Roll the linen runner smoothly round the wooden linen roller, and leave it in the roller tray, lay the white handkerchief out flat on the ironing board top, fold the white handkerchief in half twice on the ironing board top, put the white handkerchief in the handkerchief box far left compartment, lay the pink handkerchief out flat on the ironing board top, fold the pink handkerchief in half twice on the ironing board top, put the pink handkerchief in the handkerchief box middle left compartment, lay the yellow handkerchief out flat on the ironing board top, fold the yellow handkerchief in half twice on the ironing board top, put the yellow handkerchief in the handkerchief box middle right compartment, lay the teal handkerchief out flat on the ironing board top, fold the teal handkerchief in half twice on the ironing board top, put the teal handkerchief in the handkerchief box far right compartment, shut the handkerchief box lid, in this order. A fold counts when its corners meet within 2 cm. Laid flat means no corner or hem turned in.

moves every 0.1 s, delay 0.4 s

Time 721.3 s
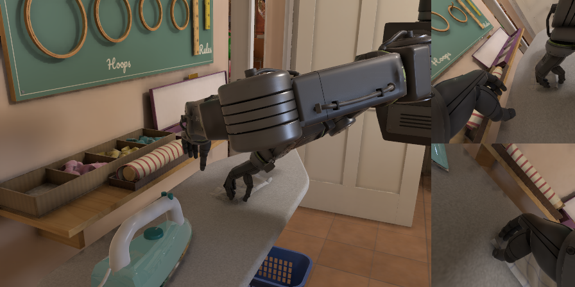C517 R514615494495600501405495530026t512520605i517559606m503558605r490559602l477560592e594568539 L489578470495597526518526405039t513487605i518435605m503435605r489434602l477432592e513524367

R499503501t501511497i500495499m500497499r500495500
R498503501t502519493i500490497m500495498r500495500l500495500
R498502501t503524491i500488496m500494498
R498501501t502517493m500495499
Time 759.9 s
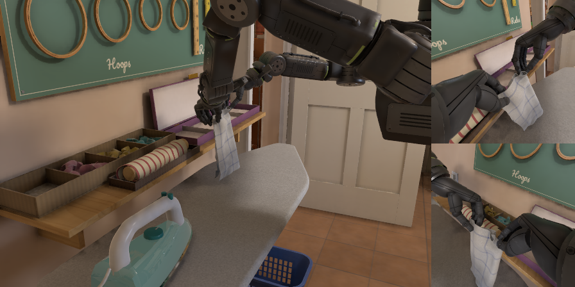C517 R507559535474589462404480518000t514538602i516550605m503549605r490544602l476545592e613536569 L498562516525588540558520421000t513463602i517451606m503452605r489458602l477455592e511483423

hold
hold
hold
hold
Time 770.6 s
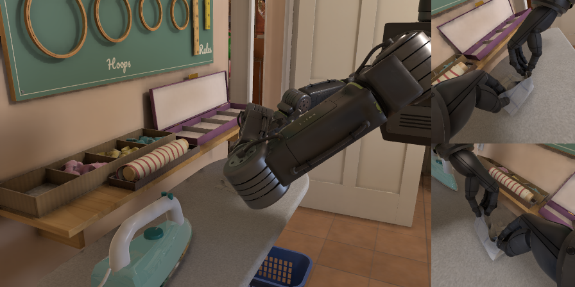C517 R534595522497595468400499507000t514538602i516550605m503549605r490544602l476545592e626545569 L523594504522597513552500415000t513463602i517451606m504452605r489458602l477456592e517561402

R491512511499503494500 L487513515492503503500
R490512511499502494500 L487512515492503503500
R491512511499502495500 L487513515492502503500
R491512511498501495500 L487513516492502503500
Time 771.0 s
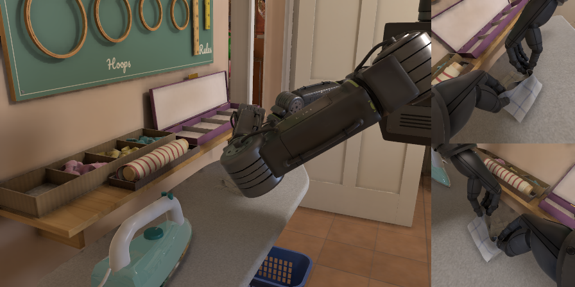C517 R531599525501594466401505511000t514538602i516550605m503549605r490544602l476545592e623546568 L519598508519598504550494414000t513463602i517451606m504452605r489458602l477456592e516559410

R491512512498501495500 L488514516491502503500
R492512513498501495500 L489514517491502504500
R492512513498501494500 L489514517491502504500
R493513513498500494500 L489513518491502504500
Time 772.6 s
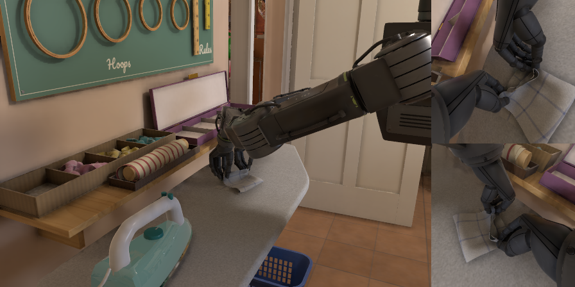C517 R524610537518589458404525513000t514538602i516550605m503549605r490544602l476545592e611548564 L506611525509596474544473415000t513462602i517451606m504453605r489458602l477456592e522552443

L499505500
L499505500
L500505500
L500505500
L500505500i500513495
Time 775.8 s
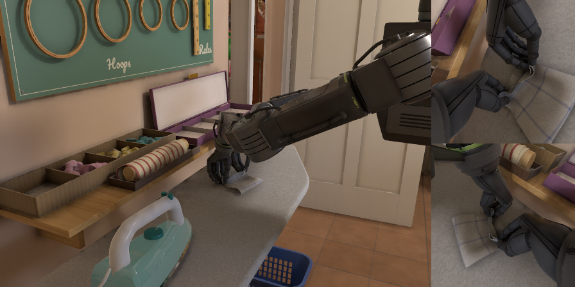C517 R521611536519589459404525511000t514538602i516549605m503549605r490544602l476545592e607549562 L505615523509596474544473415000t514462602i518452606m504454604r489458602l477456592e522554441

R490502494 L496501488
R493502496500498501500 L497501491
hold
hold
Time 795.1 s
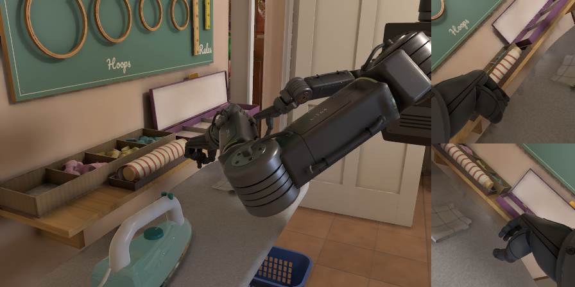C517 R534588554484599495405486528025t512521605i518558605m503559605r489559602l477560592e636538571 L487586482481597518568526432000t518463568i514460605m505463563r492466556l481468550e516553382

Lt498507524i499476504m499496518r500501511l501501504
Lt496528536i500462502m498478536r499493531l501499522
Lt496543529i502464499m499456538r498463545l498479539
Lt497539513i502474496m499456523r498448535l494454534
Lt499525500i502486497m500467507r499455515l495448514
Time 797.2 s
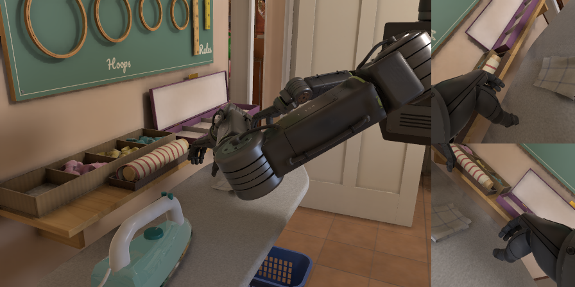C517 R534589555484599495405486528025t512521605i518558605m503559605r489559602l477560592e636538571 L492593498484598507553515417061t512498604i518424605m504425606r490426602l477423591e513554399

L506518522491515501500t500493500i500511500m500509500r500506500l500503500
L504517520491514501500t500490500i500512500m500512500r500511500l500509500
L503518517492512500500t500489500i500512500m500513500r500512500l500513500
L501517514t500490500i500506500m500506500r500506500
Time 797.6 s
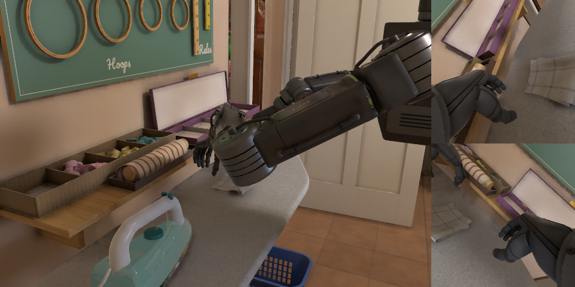C517 R534589555484599495405486528025t512521605i518558605m503559605r489559602l477560592e636538571 L494598507485599499540505409048t512490605i518430606m504430606r490433602l477432592e512553411

L501518511t500496500i500504500m500505500r500504500
L501518510t500496500
L500519508t500496499i500504499m500503499
L499519508t500498500i500501500
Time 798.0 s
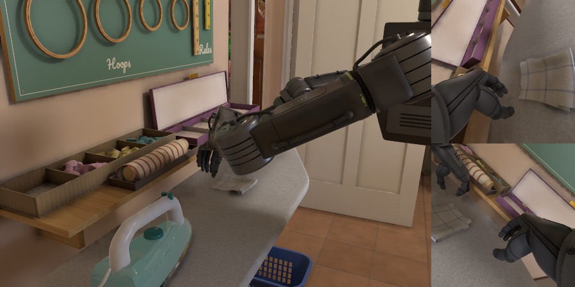C517 R534589555484599495405486528025t512521605i518558605m503559605r489559602l477560592e636538571 L495603514483598491526496404025t513480605i518443606m504442606r490443603l476440592e513552421

L498516506
hold
Li500499500
hold
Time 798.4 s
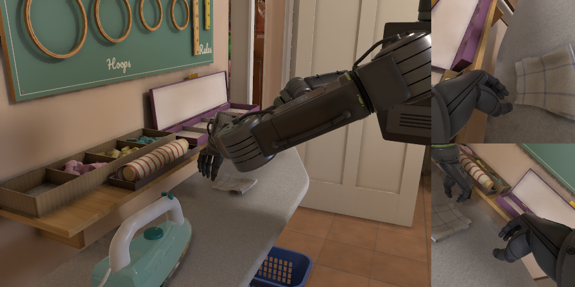C517 R534589555484599495405486528025t512521605i518558605m503559605r489559602l477560592e636538571 L495609517484598489523493403014t513474605i518448605m504447606r490447603l476445592e515553426

hold
hold
L501504499
L501508498
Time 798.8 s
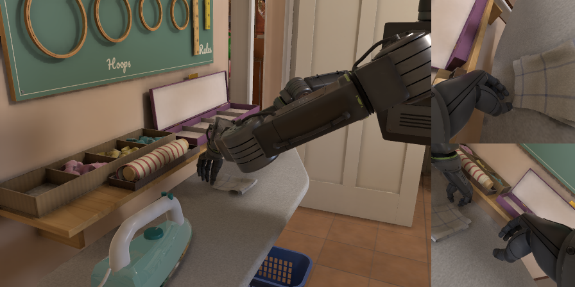C517 R534589555484599495405486528025t512521605i518558605m503559605r489559602l477560592e636538571 L495612519484598490523494403013t513474605i518448606m504448605r490447603l476445592e517554428

L501510497
L501508498
L500505498
L500504499
hold
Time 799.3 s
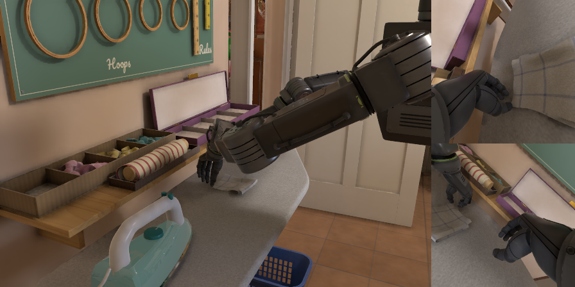C517 R534589555484599495405486528025t512521605i518558605m503559605r489559602l477560592e636538571 L495614519484598490523494403014t513474605i518447606m504448605r490447603l476445592e517555428

hold
hold
Lt500499500i500501500r500502500
Lt500495499i500502500r500505500l500506500
L501502497t501487496i500506498m500502499r500506500
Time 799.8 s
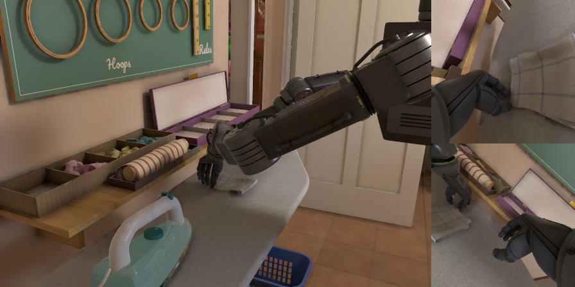C517 R534589555484599495405486528025t512521605i518558605m503559605r489559602l477560592e636538571 L495615519483598490523494403013t513474605i518448605m504448605r490447603l476445592e517556428

L501502496t502480493i499510497m500505499l501506500
L501502495t502481492i499510496m500505498
L501501496
L501501496i500508497m500503499r500502500l500502500
hold
L500500500t500511504i501499501m500498502r500499500l500499500
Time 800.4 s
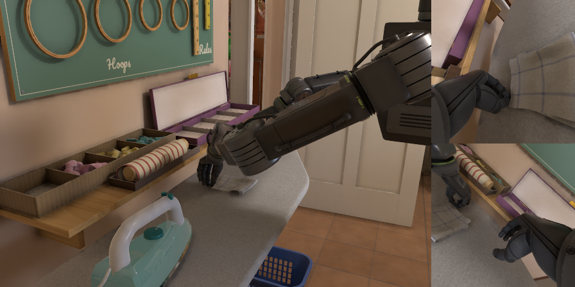C517 R534589555484599495405486528025t512521605i518558605m503559605r489559602l477560592e636538571 L495616518483598490523494403000t513461601i517453604m504451604r490453603l477451592e517556428

Lt501503502i500501500m500498501r500500499l500501500
Lt502493498i500505498m500501500
L501501500t502484493i499508497m500504498r500501500l500501500
Lt502485493r500501500
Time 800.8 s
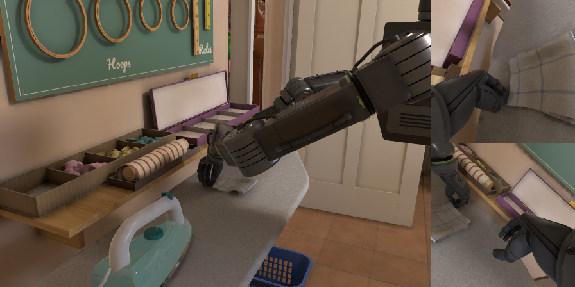C517 R534589555484599495405486528025t512521605i518558605m503559605r489559602l477560592e636538571 L495616518483598490523494403000t513458600i518453604m504453603r490455603l477453592e517556427

Lm500503499
Lt503489495r500501500l500501500
Lt501512504i501498501m500498502r500496500l500496500
L500500500
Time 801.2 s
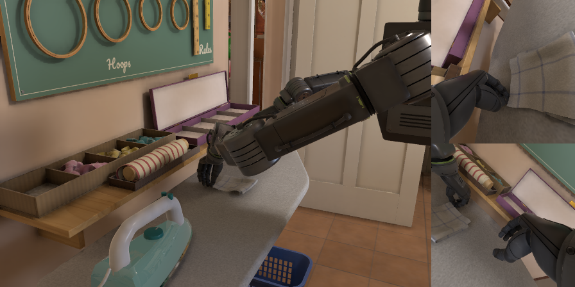C517 R534589555484599495405486528025t512521605i518558605m503559605r489559602l477560592e636538571 L495615518483598490523494403000t512459601i517453604m503454603r490455602l477453592e517556427

L499499500t500512503i500497501m500496501r500495500l500495500
L498499501t500506501i500496501l500497500
L498497500t500504500i500495501m500497500r500497500l500497500
L498494500i500495501
L498490499t500503500i500497500m500498500r500497500l500497500
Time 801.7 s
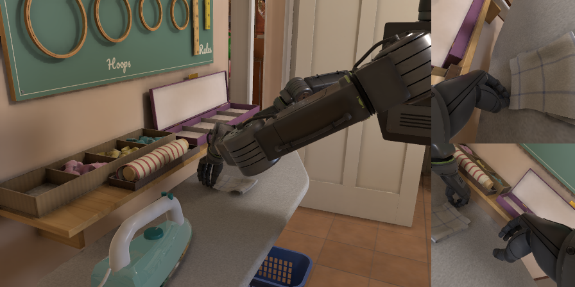C517 R534589555484599495405486528025t512521605i518558605m503559605r489559602l477560592e636538571 L495615518483598490523494403002t513467604i518453604m503452605r490452602l477450592e517556427

L499487499i500499500m500498500l500498500
L499484497502498500500t500504500i500498500m500496500r500497500l500497500
L499482493505493500500t500503500i500498500m500497500
L497481488508488500500t500504500i500496500m500496500r500496500l500496500
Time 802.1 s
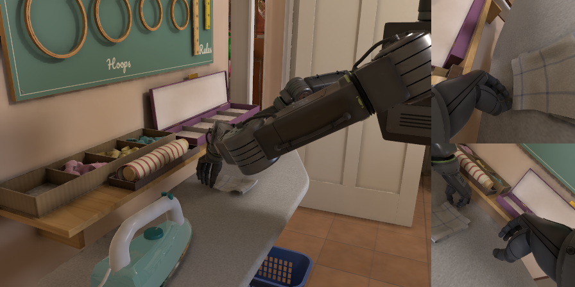C517 R534589555484599495405486528025t512521605i518558605m503559605r489559602l477560592e636538571 L494614518483598490523494403011t513472604i518448606m503449605r490449602l477447592e517555428

L497479483511485500500
L497478477512484500500t500504500i500496500m500496500r500496500l500496500
L497476470512484500500r500497500l500497500
L496475464512483500500t500504500i500496500m500496500r500496500l500496500
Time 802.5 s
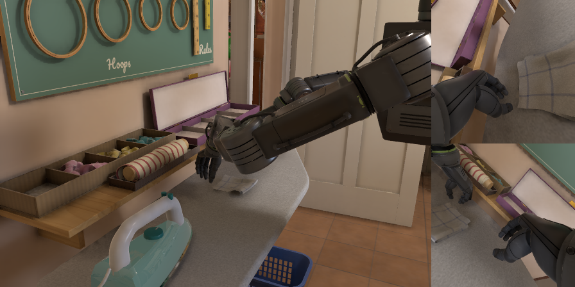C517 R534589555484599495405486528025t512521605i518558605m503559605r489559602l477560592e636538571 L493609517484598492526496404018t512476604i518445606m503445605r490445602l477444592e516554426

L494475458512483500500t500503500
L492475454512483500500t500504500i500496500m500496500r500496500l500496500e500500448
L490474449512483500500t500504500
L489471445512483500500t500504500i500497500m500496500r500496500l500496500
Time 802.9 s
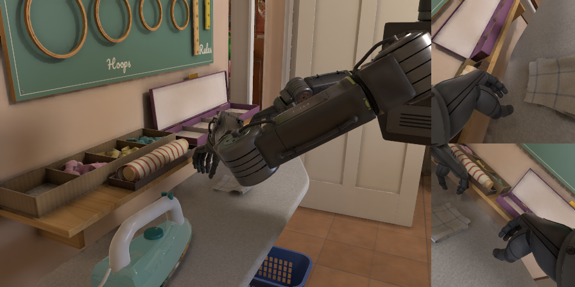C517 R534589555484599495405486528025t512521605i518558605m503559605r489559602l477560592e636538571 L492602511484599501542508410026t512480604i518441606m503441605r490441602l477439592e515556416

L489469440512483499500t500504500i500497500m500497500r500497500l500497500
L491472445510486499500
L494481461
L497490479503495500500
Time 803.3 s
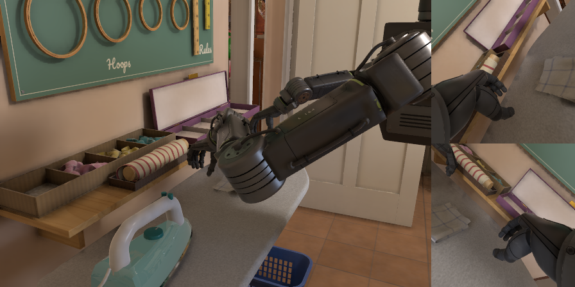C517 R534589555484599495405486528025t512521605i518558605m503559605r489559602l477560592e636538571 L490594498483598511557519420034t512484604i518437606m503437605r489437602l477435592e515557401

hold
hold
hold
hold
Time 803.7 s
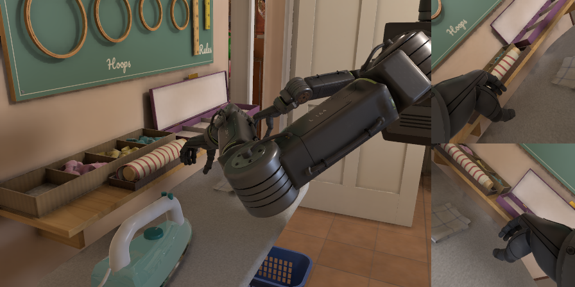C517 R534588554484599495405486528025t512521605i518558605m503559605r489559602l477560592e636538571 L487586483482597519568526431040t512487604i518435606m503435605r489434602l476433592e517554384

Lt503499500i500497500
Lt522489500i501484499m500491502r500497501l500499500
Lt541470490i503465492m500472501r499488501l498493499
Lt542452476i504456483m500453492r498467496l495485496
Lt522443463i503465481m500452483r497456487l492474487
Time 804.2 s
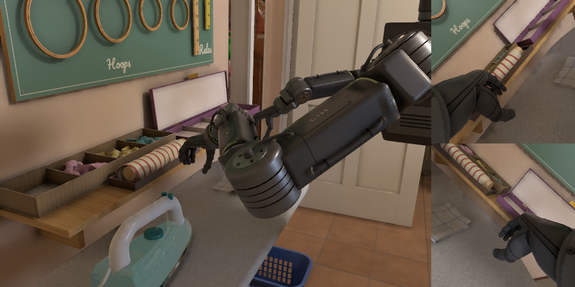C517 R534588554484599495405486528025t512521605i518558605m503559605r489559602l477560592e636538571 L487585482481596519569526432040t512487604i518435606m503435605r489434602l476433592e517554382

Lt495450465i502478483r497463484l493474484
Lt487469477
Lt495491492i499500500m501493494r499492493
Lt497504505i495518515m500511508r500501500l499497496
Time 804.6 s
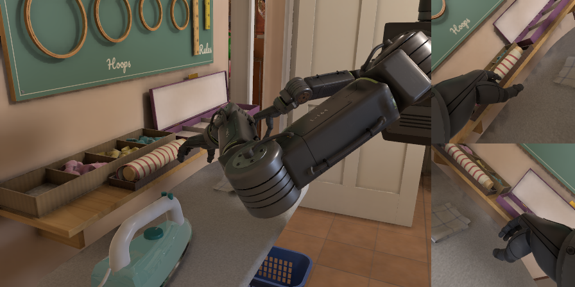C517 R534589555484599495405486528025t512521605i518558605m503559605r489559602l477560592e636538571 L487585482481597518569526432044t558453591i521394595m503398604r488412602l473422590e517554382

Lt495517511i492545524m500551515r501534514l500512508
Lt485528511i494565519m501582493r504572501l507548510
Lt475536503i497557508m502571463r506575471l513565489
Lt474533497i500538498m498537459r505547457l512552468
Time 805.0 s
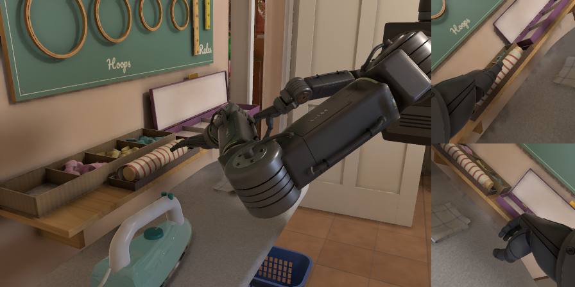C517 R534589555484599495405486528025t512521605i518558605m503559605r489559602l477560592e636538571 L487585482481597518569526432024t551415562i521382585m504374589r486383587l468400575e517554382

Lt482521496i500510498m499511478r502515467l509522467
Lt492510496i500501500l503503483
Lt497503497i500503499m501501497r500500495l501500494
Rt503500500i500503500 Lt498502499i500503499
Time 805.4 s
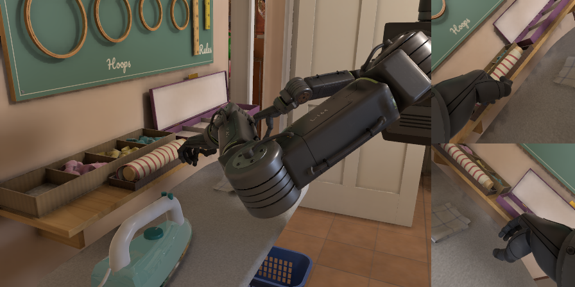C517 R534589555484599495405486528025t512521605i518558605m503559605r489559602l477560592e636538571 L487585482481597518569526432000t533446573i514451607m504459578r491461578l474458577e517554382

Rt522510498i501516500m500509502r500503501l500501500 Lt498502498i500504499
Rt539527489i502536495m500530503r499516502l498507500
Rt541543475i504551482m500556491r497541495l495518497
Rt521551464i503542480m500554483r496553483l492532488
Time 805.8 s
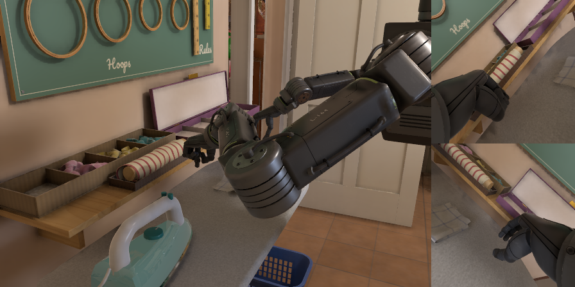C517 R534589555484599495405486528025t512521605i518558605m503559605r489559602l477560592e636538571 L487585482481597518569526432000t520461569i514457605m505463565r491466556l481468551e517554382

Rt498544466l492534482
Rt489526480
Rt494510491i500503498m500507494r500508493l499507494
Rt496497503i496486512m500488507r500499501
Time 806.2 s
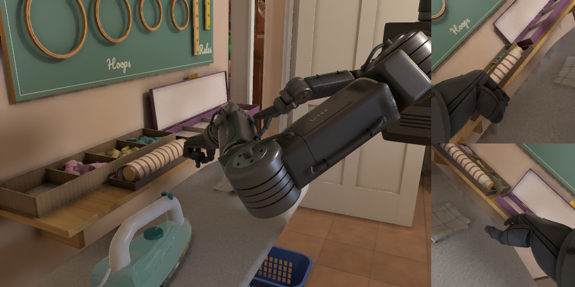C517 R534589555484599495405486528038t556551590i521602597m503601605r487587603l473572591e636538571 L487585482481597518569526432000t518463567i514460605m505463563r492466555l482468550e517554382

Rt495484510i492459522m500446514r502465515l502483510
Rt486472511i493435519m501417490r505427503l507454509
Rt477464503i497442508m502430466r506424471l512437485
Rt476468495m501465463r504452457l511452466
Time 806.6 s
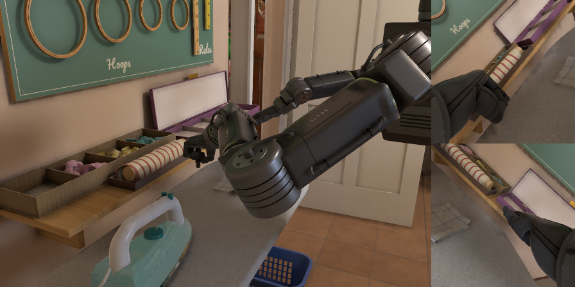C517 R534589555484599495405486528024t551585563i522617586m503626590r485618586l467599576e636538571 L487585482481597518569526432000t518463567i514460605m505463563r492466555l482468550e517554382

Rt483479494l508479469
Rt491489497i500496499m501498494l503497485
Ri500498499m500499495r500500495l501500495
R495502494499500501500t497497499i500496499l500500496 L503503503501500499500
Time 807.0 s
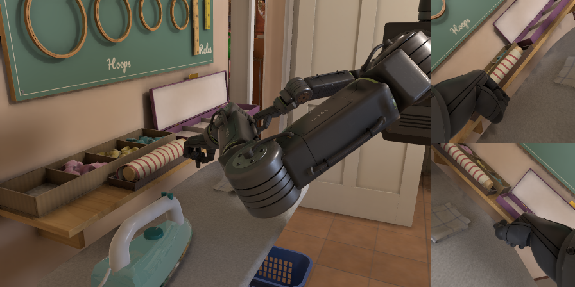C517 R534589555484599495405486528000t532555573i514552607m504540578r491539578l475541577e636538571 L487585482481597518569526432000t518463567i514460605m505463563r492466555l482468550e517554382

R484506484497500502500i500496499m500500497 L508509511503500497500
R473510473495499502500i500496499r500500499 L512515518506500495500
R467513467494499503500i500498500 L514518523507501494500
R465515466493499503500 L515520524508501493500
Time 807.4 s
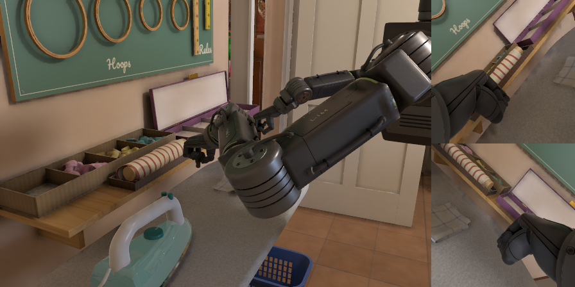C517 R534589555484599495405486528000t520539568i514544605m505536565r492534557l481532552e636538571 L487585482481597518569526432000t518463567i514460605m505463563r492466555l482468550e517554382

R467516467493499504500 L515519523508501493500
R469516468493499504500 L515520521508501493500e507514513
R469517469493499504500 L514520520508501493500e507513512
R470517471493499504500 L513520519508501493500e508513511
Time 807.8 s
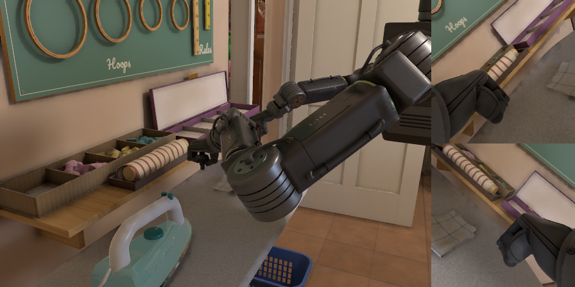C517 R526591547482598490405485528000t518537567i515539604m505536563r492534556l481532550e629543569 L490589487486596524570526433000t518463567i514460605m505463563r492466555l482468550e518557385

R472517473493500504500 L512520518508500493500e508514510
R474516475493500504500 L510519517508500493500
R477516477493500504500 L510519515508500493500
R478516479493499504500 L509519514509501493500
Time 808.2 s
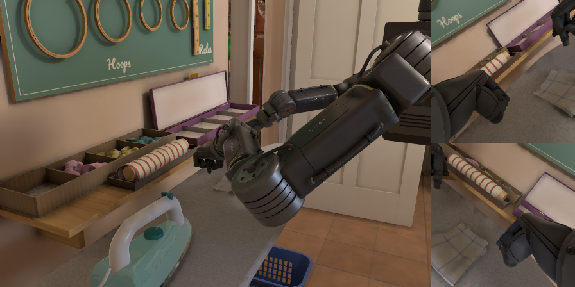C517 R516596537478596483405484528000t518537567i515539604m505536563r492534556l481532550e620550565 L494595494494595531571526435000t518463567i514460605m505463563r492466555l482468550e520561389

R480516481493499504500 L508518512509501493500
R482515483493499504500 L508518511508501493500
R484515486493499504500 L507518509508501493500
R486514488494499503500e488506490 L507518508507500494500
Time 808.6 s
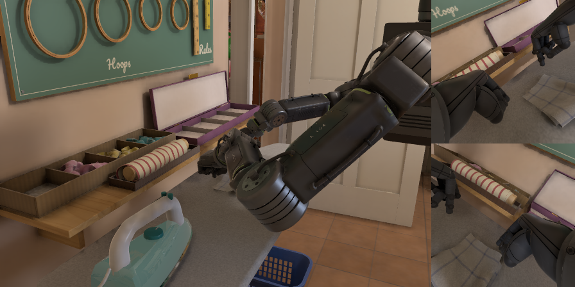C517 R508601530475594475406483529000t518537567i515539604m505536563r492534556l481532550e612556560 L497601500501592539573526437000t518463567i514460605m505463563r492466555l482468550e522566392

R488514489e488505490 L505517507505500496500
R490514490e489505490 L504516507
R493516491e491507490 L502515507
R495517492 L501515507
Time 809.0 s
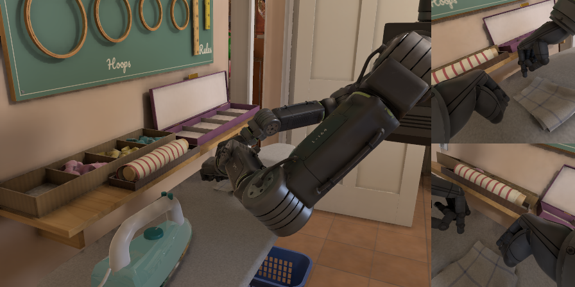C517 R502605525472591468406481529000t518537567i515539604m505536563r492534556l481532550e608560556 L500606504508588547574526438000t518463567i514460605m505463563r492466555l482468550e525569394

R496518494 L500515506
R497515496 L500513506
R498511497 L500510503
R500506499
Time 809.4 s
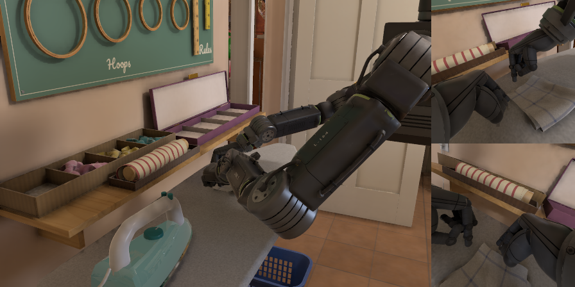C517 R498610521471589465406481529000t518537567i515539604m505536563r492534556l481532550e604561553 L501611506511586550575526439000t518463567i514460605m505463563r492466555l482468550e528572396

hold
hold
hold
hold
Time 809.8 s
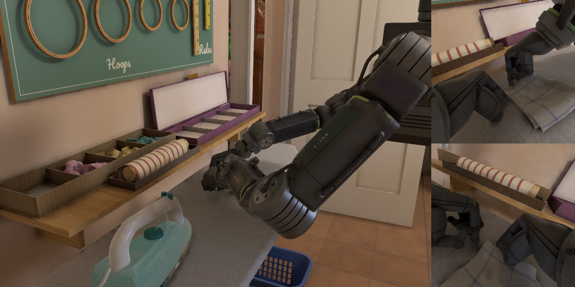C517 R497614520471589466406481529000t518537567i515539604m505536563r492534556l481532550e602563550 L500615508511586550575526439000t518463567i514460605m505463563r492466555l482468550e529573399

hold
R500500499 L500500500
hold
L500500501
hold
L501500500
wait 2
R498500501 L498501501
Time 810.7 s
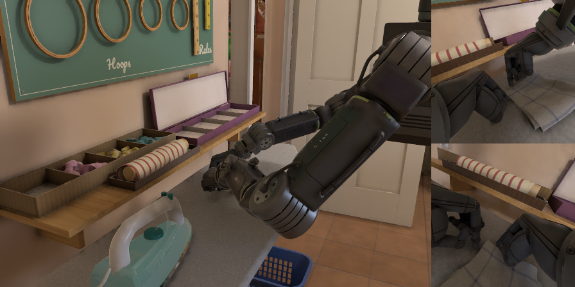C517 R497614520471589466406481529000t518537567i515539604m505536563r492534556l481532550e602564550 L500615508511586550575526439000t518463567i514460605m505463563r492466555l482468550e529573399

R496500503 L496501502
R495500504 L495502503
R496500504 L495502502
L497503502
R499500502 L499503501
R500502500
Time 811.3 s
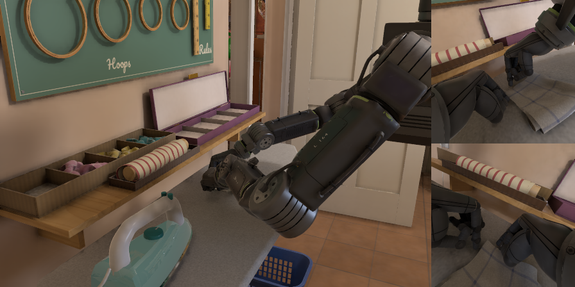C517 R497614521471589466406481529000t518537567i515539604m505536563r492534556l481532550e602564550 L500615508511586550575526439000t518463567i514460605m505463563r492466555l482468550e528573400

R501503500 L501503499
L501503499
hold
hold
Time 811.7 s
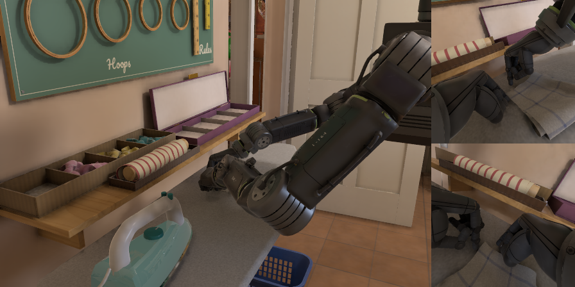C517 R495614522471589466406481529000t518537567i515539604m505536563r492534556l481532550e601563550 L498616509511586550575526439000t518463567i514460605m505463563r492466555l482468550e528573401

hold
hold
R501502499
R501504499
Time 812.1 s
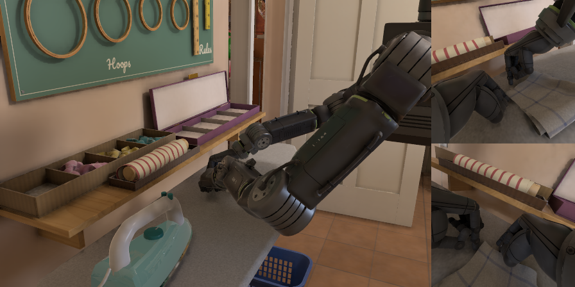C517 R495615522471589466406481529000t518537567i515539604m505536563r492534556l481532550e601563550 L498616509511586550575526439000t518463567i514460605m505463563r492466555l482468550e528573401

R501505499
R501505499
hold
R501503500
hold
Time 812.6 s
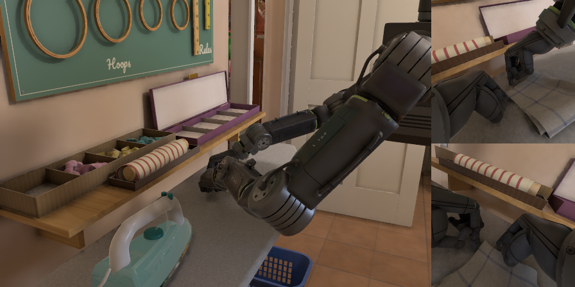C517 R495615522471589466406481529000t518537567i515539604m505536563r492534556l481532550e601563550 L498616509511586550575526439000t518463567i514460605m505463563r492466555l482468550e528573401

R501502500
R500502498
R499502496
R498502494
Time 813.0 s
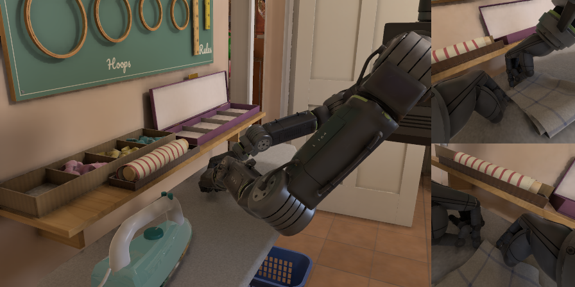C517 R495616522471589466406481529000t518537567i515539604m505536563r492534556l481532550e601564549 L498616509511586550575526439000t518463567i514460605m505463563r492466555l482468550e528573401

R497502493
R496502492
R496502492
R496502492
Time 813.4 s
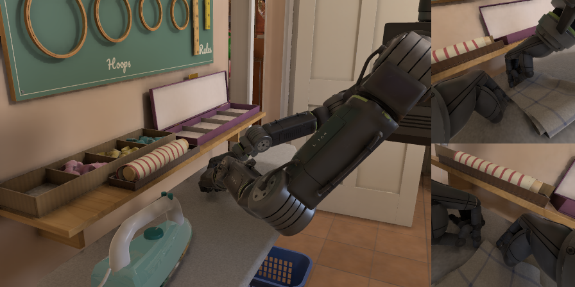C517 R495617521471589466406481529000t518537567i515539604m505536563r492534556l481532550e600564549 L498616509511586550575526439000t518463567i514460605m505463563r492466555l482468550e528573401

R497502492i500503501
R497501492
R497501492
R497502493i499503501
